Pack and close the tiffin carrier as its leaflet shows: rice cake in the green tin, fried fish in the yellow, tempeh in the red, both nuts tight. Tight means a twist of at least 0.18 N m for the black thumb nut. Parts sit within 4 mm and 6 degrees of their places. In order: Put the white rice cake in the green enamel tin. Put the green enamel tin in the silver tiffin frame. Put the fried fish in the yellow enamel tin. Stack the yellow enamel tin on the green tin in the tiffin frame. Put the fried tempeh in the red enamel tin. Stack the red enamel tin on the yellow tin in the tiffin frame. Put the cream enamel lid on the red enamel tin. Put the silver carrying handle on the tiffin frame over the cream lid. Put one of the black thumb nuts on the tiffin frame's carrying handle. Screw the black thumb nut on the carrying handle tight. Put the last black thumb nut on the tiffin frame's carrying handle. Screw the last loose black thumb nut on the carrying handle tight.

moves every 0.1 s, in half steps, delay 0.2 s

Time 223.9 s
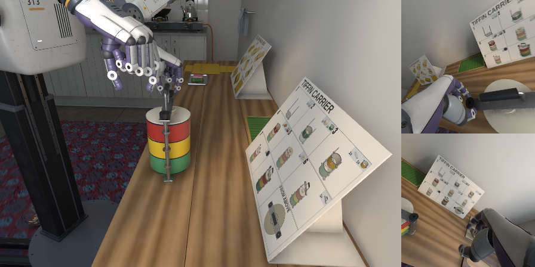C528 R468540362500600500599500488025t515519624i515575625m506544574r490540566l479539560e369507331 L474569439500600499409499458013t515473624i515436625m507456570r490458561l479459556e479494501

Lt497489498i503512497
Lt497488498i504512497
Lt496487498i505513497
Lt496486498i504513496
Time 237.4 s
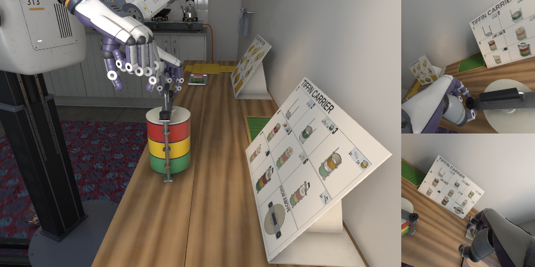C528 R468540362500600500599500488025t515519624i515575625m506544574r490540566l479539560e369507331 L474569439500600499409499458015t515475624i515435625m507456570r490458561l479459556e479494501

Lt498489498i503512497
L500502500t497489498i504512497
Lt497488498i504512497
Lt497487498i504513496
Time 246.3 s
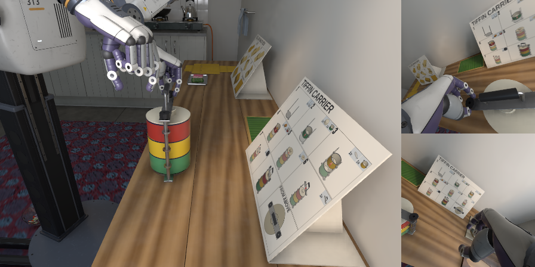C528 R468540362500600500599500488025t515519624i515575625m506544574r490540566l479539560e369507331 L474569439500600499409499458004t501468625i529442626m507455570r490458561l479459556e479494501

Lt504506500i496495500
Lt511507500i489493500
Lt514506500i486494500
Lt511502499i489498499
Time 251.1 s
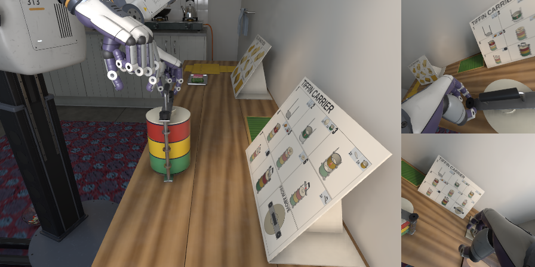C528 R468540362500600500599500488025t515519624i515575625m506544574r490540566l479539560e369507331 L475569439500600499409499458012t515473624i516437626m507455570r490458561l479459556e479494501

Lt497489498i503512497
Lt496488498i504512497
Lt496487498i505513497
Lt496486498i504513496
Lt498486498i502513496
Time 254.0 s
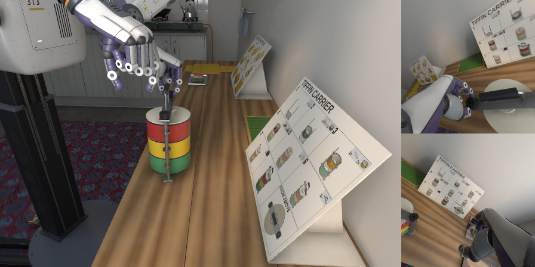C528 R468540362500600500599500488025t515519624i515575625m506544574r490540566l479539560e369507331 L474569439500600499409499458005t503468625i527442626m507455570r490458561l479459556e479494501

Lt500504499i499496499
Lt507507500i493493500
Lt513507500i488493500
Lt514506500i487495500
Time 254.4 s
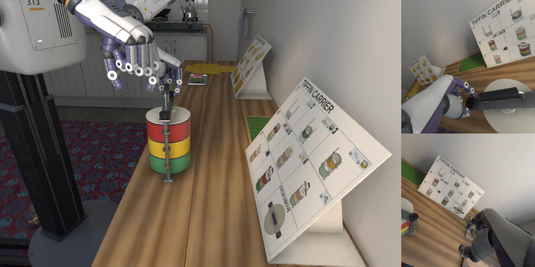C528 R468540362500600500599500488025t515519624i515575625m506544574r490540566l479539560e369507331 L474570439500600499409499458007t499470625i531440626m507455570r490458561l479459556e479494501

Lt509500499i492501499
Lt504493499i497507499
Lt502488498i501512498
Lt499488498i502513497
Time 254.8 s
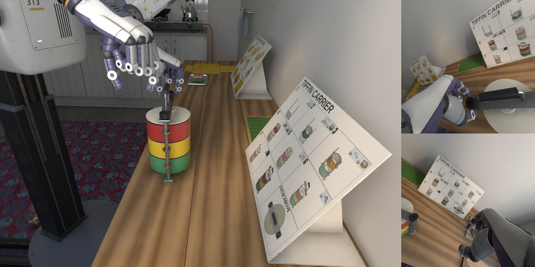C528 R468540362500600500599500488025t515519624i515575625m506544574r490540566l479539560e369507331 L474570439500600499409499458017t514476625i516434626m507455570r490458561l479459556e479494501

hold
Lt498489498i502512497
Lt497489498i503512497
Lt496488498i504513497
Lt496487498i504513496
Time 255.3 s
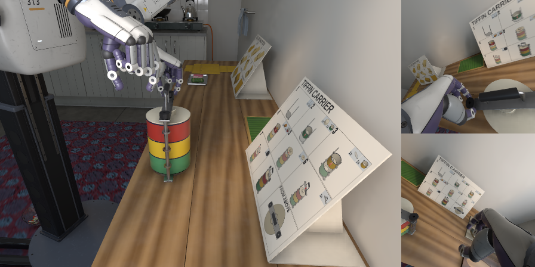C528 R468540362500600500599500488025t515519624i515575625m506544574r490540566l479539560e369507331 L474570439500600499409499458012t514473625i517437626m507455570r490458561l479459556e479494501

Lt497486498i503514496
Lt498485498i502514496
Lt500485498i501514496
Lt497496500i503504500
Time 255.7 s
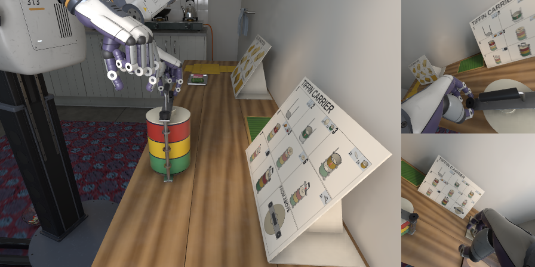C528 R468540362500600500599500488025t515519624i515575625m506544574r490540566l479539560e369507331 L474569439500600499409499458009t507471625i523439626m507455570r490458561l479459556e479494501

Lt497499500i503501500
Lt496501500i503499500
Lt498502499i501498499
Lt504505499i496495499
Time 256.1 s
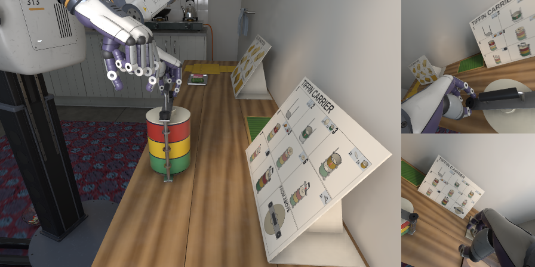C528 R468540362500600500599500488025t515519624i515575625m506544574r490540566l479539560e369507331 L474569439500600499409499458005t501469625i530442627m507455570r490458561l479459556e479494501

Lt511508500i490493500
Lt514507500i487494500
Lt511503500i489498500
Lt506496499i495504499
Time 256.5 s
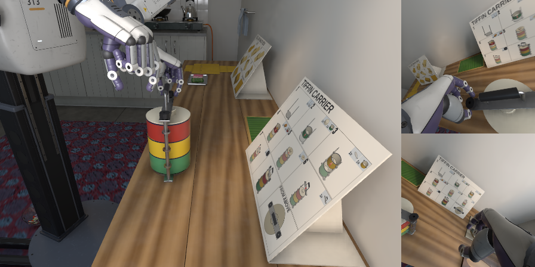C528 R468540362500600500599500488025t515519624i515575625m506544574r490540566l479539560e369507331 L474570439500600499409499458010t502472624i528438625m507455570r490458561l479459556e479494501

Lt502490498i499510498
Lt501487498i501513498
Lt499488498i502512497
Lt498489498i503512497
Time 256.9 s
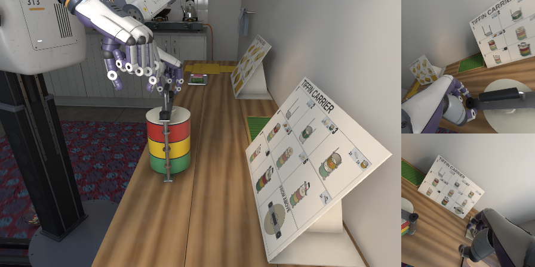C528 R468540362500600500599500488025t515519624i515575625m506544574r490540566l479539560e369507331 L474570439500600499409499458014t515475624i516435625m507455570r490458561l479459556e479494501

Lt497488498
Lt497487498i504513497
Lt496486498
Lt497486498i504514496
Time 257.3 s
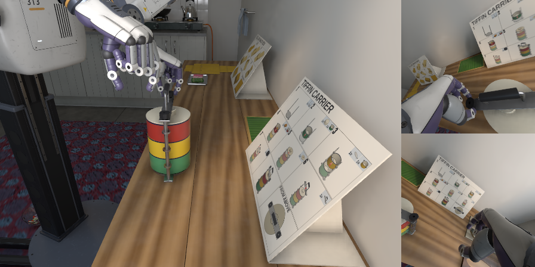C528 R468540362500600500599500488025t515519624i515575625m506544574r490540566l479539560e369507331 L475570439500600499409500458013t514473625i517437626m507455570r490458561l479459556e479494501

Lt498486498i502514496
Lt500486498i501514496
Lt502487498i499513496
Lt497498500i503502500
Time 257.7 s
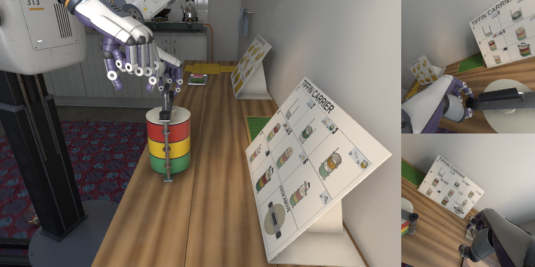C528 R468540362500600500599500488025t515519624i515575625m506544574r490540566l479539560e369507331 L474569439500600499409499458007t505470625i525440626m507455570r490458561l479459556e479494501

Lt495501500i504499500
Lt496502500i503498500
Lt501505500i498496500
Lt509507500i492493500
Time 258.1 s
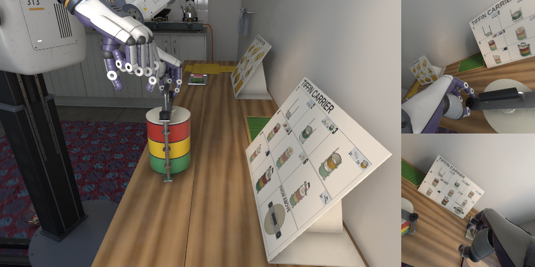C528 R468540362500600500599500488025t515519624i515575625m506544574r490540566l479539560e369507331 L474570439500600499409499458005t500468625i530442626m507455570r490458561l479459556e479494501

Lt514508500i487493500
Lt513505500i488496500
Lt508499499i493502499
Lt504492498i498509498
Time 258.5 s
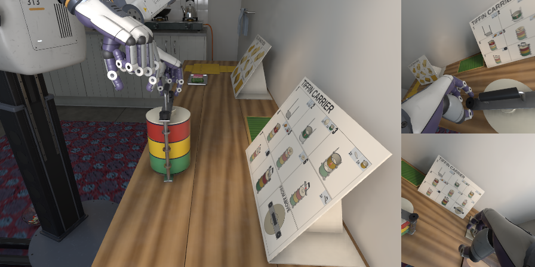C528 R468540362500600500599500488025t515519624i515575625m506544574r490540566l479539560e369507331 L474570439500600499409499458015t508475625i522435626m507455570r490458561l479459556e479494501

Lt502488498i501513498
Lt499489498i502512497
Lt498489498
Lt497489498i503511497
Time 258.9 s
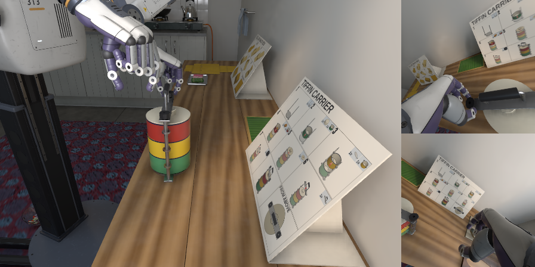C528 R468540362500600500599500488025t515519624i515575625m506544574r490540566l479539560e369507331 L474570439500600499409499458012t515473624i515437625m507455570r490458561l479459556e479494501

Lt497488498i504512497
Lt496488498i504512497
Lt497487498i504513496
Lt498486498i503513496
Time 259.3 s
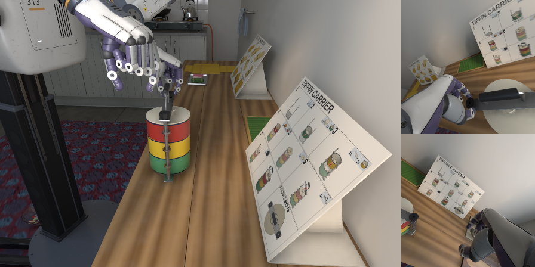C528 R468540362500600500599500488025t515519624i515575625m506544574r490540566l479539560e369507331 L475570439500600499409499458011t512472625i518438626m507455570r490458561l479459556e479494501

Lt499486498i501514496
Li499513497
Lt497498500i502503500
Lt496501500i503500500
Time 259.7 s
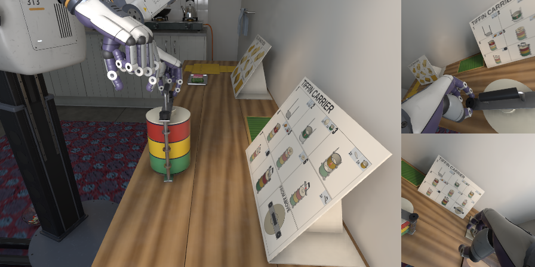C528 R468540362500600500599500488025t515519624i515575625m506544574r490540566l479539560e369507331 L474570439500600499409499458005t504469625i526441626m507455570r490458561l479459556e479494501

Lt496502500i504498499
Lt499503500i501497499
Lt505506500i495494500
Lt512507500i489493500
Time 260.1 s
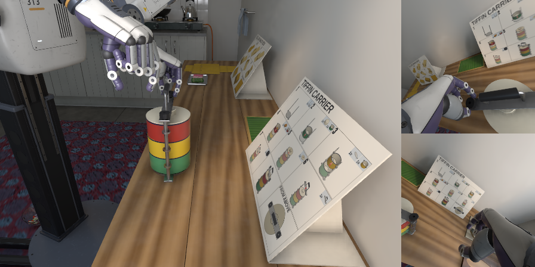C528 R468540362500600500599500488025t515519624i515575625m506544574r490540566l479539560e369507331 L474570439500600499409499458005t500469625i530442626m507455570r490458561l479459556e479494501

Lt514506500i487494500
Lt510502500i490499500
Lt505495499i496506499
Lt502489498i500512498
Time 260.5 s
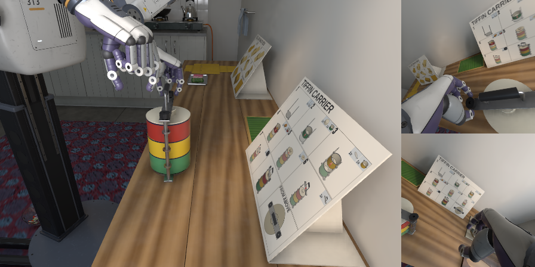C528 R468540362500600500599500488025t515519624i515575625m506544574r490540566l479539560e369507331 L474570439500600499409499458016t511476625i520434626m507455570r490458561l479459556e479494501

Lt501488498i501512498
Lt499489498i502511497
Lt498489498i503511497
Lt497489498i504511497
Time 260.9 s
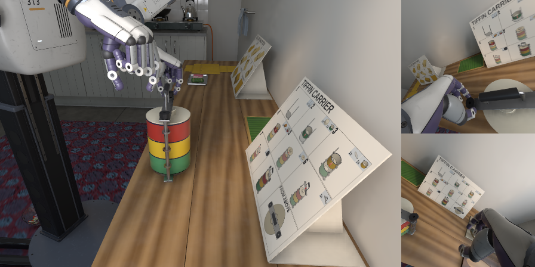C528 R468540362500600500599500488025t515519624i515575625m506544574r490540566l479539560e369507331 L475570439500600499409499458012t515473624i516437626m507455570r490458561l479459556e479494501

Lt496488498i504512497
Lt497487498i504513497
Lt497487498
Lt498486498i502513496
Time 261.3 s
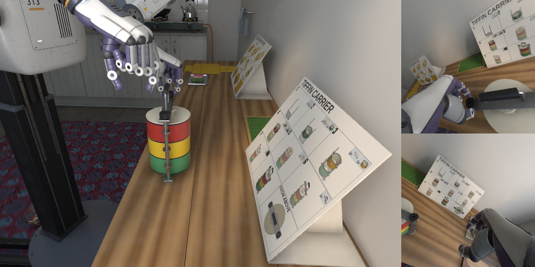C528 R468540362500600500599500488025t515519624i515575625m506544574r490540566l479539560e369507331 L474570439500600499409499458011t512472625i519438626m507455570r490458561l479459556e479494501

L500502500t499486498i500514496
Li499513496
Lt495498499i503502499
Lt494501499i505499499
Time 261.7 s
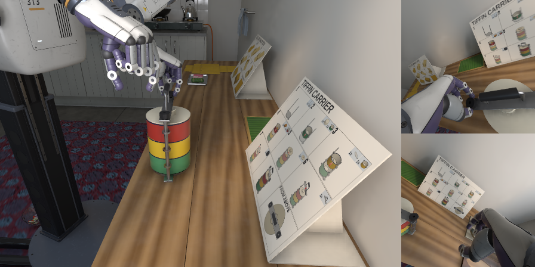C528 R468540362500600500599500488025t515519624i515575625m506544574r490540566l479539560e369507331 L474569439500600499409499457006t505469625i527441626m507455570r490458561l479459556e479494501

Lt496502500i503498500
Lt502506500i497495500
Lt509507500i490493500
Lt514507500i487493500
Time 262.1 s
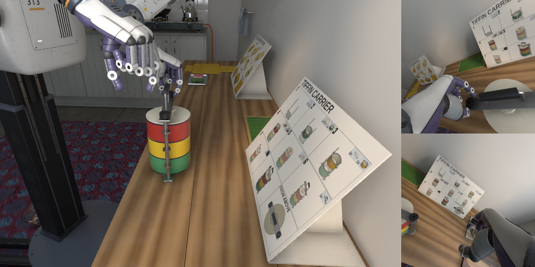C528 R468540362500600500599500488025t515519624i515575625m506544574r490540566l479539560e369507331 L474570439500600499409499457006t499469624i531441625m507455570r490458561l479459556e479494501

Lt512503500i489497500
Lt507498499i494503499
Lt503491498i498510498
Lt502488498i501513498
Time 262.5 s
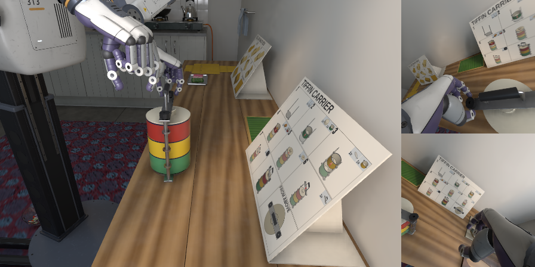C528 R468540362500600500599500488025t515519624i515575625m506544574r490540566l479539560e369507331 L474570439500600499409499458017t513476625i518433626m507455570r490458561l479459556e479494501

Lt499489498i502512498
Lt498490498
Lt497489498i503511497
Lt496488498i504512497
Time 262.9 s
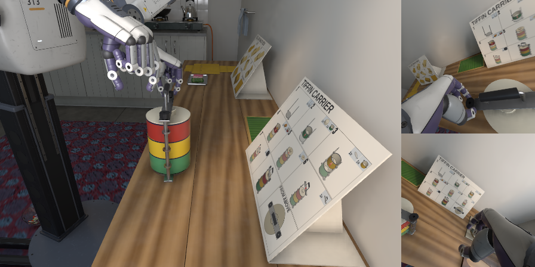C528 R468540362500600500599500488025t515519624i515575625m506544574r490540566l479539560e369507331 L475570439500600499409500458011t515473624i516437626m507455570r490458561l479459556e479494501

Lt496488498i505512496
Lt495487498i504513496
Lt495486498i503514496
Lt496485498i502514497
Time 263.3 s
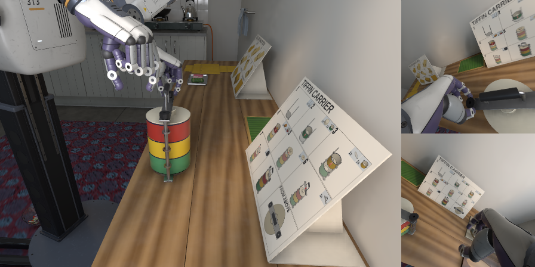C528 R468540362500600500599500488025t515519624i515575625m506544574r490540566l479539560e369507331 L474569439500600499410500457011t512472625i520438626m507455570r490458561l479459556e479494501

Li500514497
Lt499489498i499511497
Lt496494498i500504498
Lt492499499i504499499
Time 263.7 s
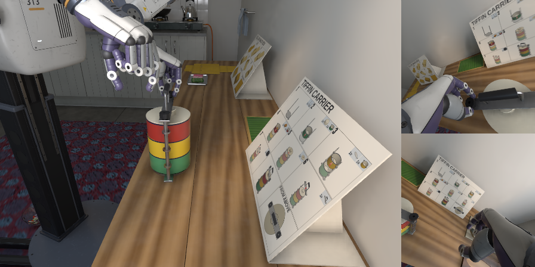C528 R468540362500600500599500488025t515519624i515575625m506544574r490540566l479539560e369507331 L474569439500600499410499457005t507470626i528443626m507455570r490458561l479459556e479494501

Lt491500499i503497500
Lt498503499i499495500
Lt507507499i492492500
Lt513508500i487493500
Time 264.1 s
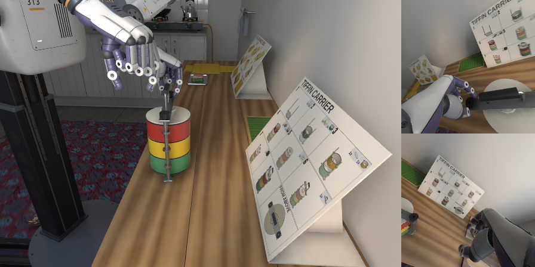C528 R468540362500600500599500488025t515519624i515575625m506544574r490540566l479539560e369507331 L474570439500600499409499458006t499470625i531441626m507455570r490458561l479459556e479494501

Lt513506500i488495500
Lt499498500i501500500m500500501
Lt502498500i497498500m499501504r500502503l500500502
Lt503499500
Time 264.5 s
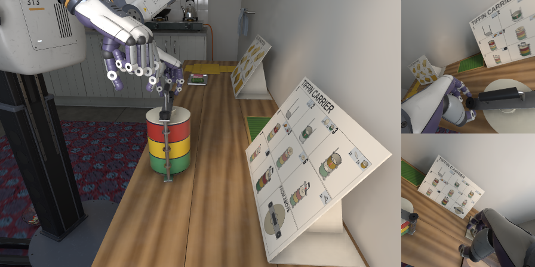C528 R468540362500600500599500488025t515519624i515575625m506544574r490540566l479539560e369507331 L474570439500600499409499458018t512477625i518433626m507455570r490458561l479459556e479494501

Lt505491500i495503500r500501504l500502504
Lt502493500i498505500
Lt501498500i500506500
L503502500t501493498i500505498
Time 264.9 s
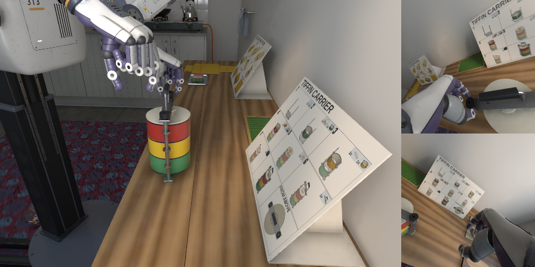C528 R468540362500600500599500488025t515519624i515575625m506544574r490540566l479539560e369507331 L474570439500600499409499458014t514474625i515432626m506457574r490460565l478460558e479494501

Lt502484496i502514496m500500498r500499498l501499498
Lt503479493i503517494m500500497r500500497
Lt503481495i502514496m500500497r500500497l501499497
Lt503480494i502515495m500500497r500500497
